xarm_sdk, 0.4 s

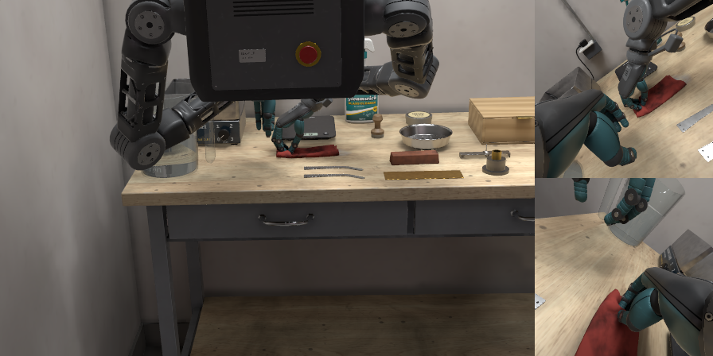R 552 1 914, -1 2 -100, -2 100 2, 1, tips 16 47 121, 20 62 125, 4 64 124, -11 59 121. L 424 52 1019, -1 0 -100, -100 -1 1, 36, tips 15 -21 124, 21 -72 125, 4 -73 125, -13 -72 121. Base. Camera -1494 -72 1622, 93 6 -36, 5 -100 -4
right.set_servo_cartesian([551.7, 0.6, 914.3, 178.8, -0.3, -178.6])
right.set_gripper_position(12)
right.move_thumb(15.6, 46.7, 121.4)
right.move_index(20.3, 61.8, 124.8)
right.move_middle(4.0, 64.3, 123.7)
right.move_ring(-11.4, 58.9, 121.4)
left.set_servo_cartesian([424.0, 51.5, 1018.9, 179.5, -0.2, -89.5])
left.set_gripper_position(322)
left.move_thumb(15.1, -20.9, 124.3)
left.move_index(21.4, -71.9, 125.3)
left.move_middle(3.9, -72.7, 125.1)
left.move_ring(-12.6, -72.5, 121.5)
base.move(0.0, 0.0, 0.0)

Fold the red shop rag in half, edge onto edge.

right.set_servo_cartesian([551.9, 4.6, 916.4, 179.9, -0.2, -178.6])
right.set_gripper_position(318)
right.move_thumb(15.0, 19.0, 124.6)
right.move_index(20.9, 71.3, 125.5)
right.move_middle(4.0, 69.3, 125.7)
right.move_ring(-12.4, 68.9, 121.4)
left.set_servo_cartesian([423.8, 51.6, 1018.9, 179.5, -0.2, -89.5])
left.set_gripper_position(321)
left.move_thumb(15.2, -21.0, 124.3)
left.move_middle(3.9, -73.2, 125.0)
left.move_ring(-12.8, -72.0, 121.9)
base.move(0.1, 0.0, 0.0)
